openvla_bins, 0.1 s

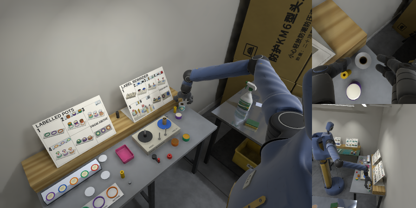R 229 -26 1638, 4 37 93, 100 6 -6, 70, tips 0 -47 177, 15 45 178, -15 45 178. Base. Camera 1155, 0 -75 -66

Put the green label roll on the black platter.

127 135 135 128 128 128 117 128 128 128 128 128 128 128 128 128 128 128 128
